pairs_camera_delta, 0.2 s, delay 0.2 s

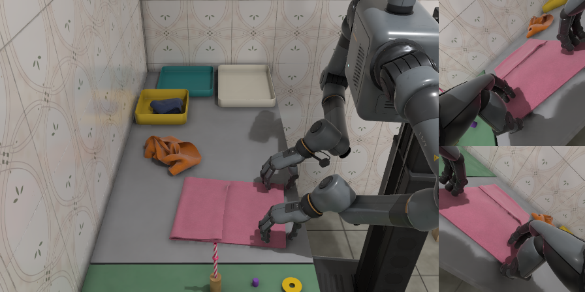R 186 123 1361, -8 81 58, -100 -8 -3, 45, tips 17 16 124, 26 78 125, 6 78 124, -15 78 121. L 166 241 1191, -9 81 59, 98 17 -9, 46, tips 17 -15 124, 26 -78 125, 6 -78 125, -15 -78 121. Base. Camera 1734, 0 -82 -58

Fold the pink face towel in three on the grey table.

R: position x=+0 y=+5 z=+3 grip=+1 thumb thumb_x=+0 thumb_y=-1 thumb_z=+0 index index_x=+0 index_y=+0 index_z=+0 middle middle_x=+0 middle_y=-1 middle_z=+0 ring ring_x=+0 ring_y=+0 ring_z=+0 | L: position x=-1 y=+4 z=+3 thumb thumb_x=+0 thumb_y=+0 thumb_z=+0 index index_x=+0 index_y=+0 index_z=+0 middle middle_x=+0 middle_y=+0 middle_z=+0 ring ring_x=+0 ring_y=+0 ring_z=+0
